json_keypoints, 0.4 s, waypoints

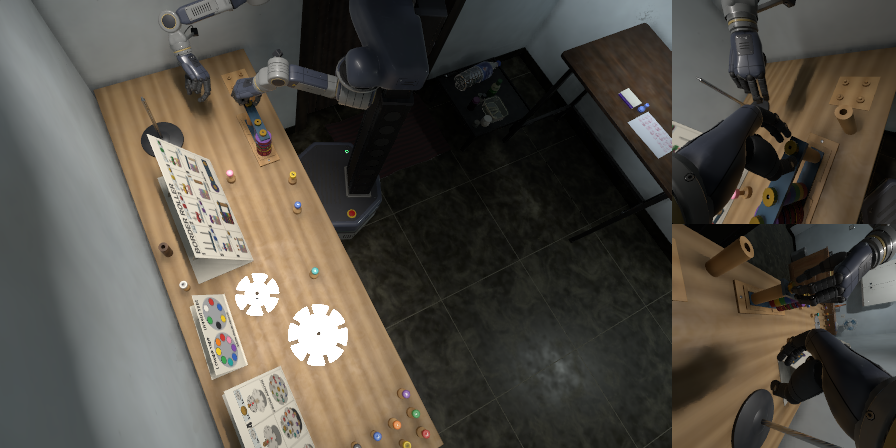R 583 -7 134, 25 43 -86, -86 50 0, 32, tips 15 23 124, 24 70 125, 6 71 126, -10 40 66, -22 39 60. L 399 24 148, -1 -1 -100, -97 26 1, 31, tips 14 -23 124, 24 -69 126, 6 -69 126, -10 -42 59, -22 -40 53. Base. Camera 304 948 1393, -14 -34 -93, -99 6 13
{"right": {"points": [552.7, -59.4, 237.9, 605.6, -20.3, 134.2, 560.7, 5.7, 134.2], "thumb": [15.5, 23.5, 124.4], "index": [23.8, 70.1, 125.2], "middle": [5.9, 70.6, 125.8], "ring": [-10.0, 39.8, 66.4], "little": [-21.6, 39.0, 59.8]}, "left": {"points": [399.9, 25.4, 268.5, 374.5, 30.8, 148.6, 423.4, 17.7, 148.4], "thumb": [14.5, -23.4, 124.2], "index": [23.6, -69.2, 125.8], "middle": [5.8, -69.1, 125.7], "ring": [-10.3, -41.6, 58.6], "little": [-21.6, -40.5, 53.5]}, "base": [0.0, 0.0, 0.000]}

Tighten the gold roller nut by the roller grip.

{"right": {"points": [552.8, -59.4, 237.9, 605.6, -20.5, 134.1, 560.3, 5.4, 133.9], "thumb": [15.5, 22.6, 124.4], "middle": [5.9, 70.8, 125.8], "little": [-21.3, 39.1, 59.9]}, "left": {"points": [400.4, 22.9, 268.5, 377.6, 7.2, 148.9, 420.1, 37.3, 148.1], "thumb": [14.5, -23.7, 124.2], "index": [23.6, -70.3, 125.8], "middle": [5.8, -70.1, 125.7], "ring": [-10.2, -40.9, 64.1], "little": [-21.5, -39.6, 58.1]}, "base": [-0.1, 0.3, 0.000]}
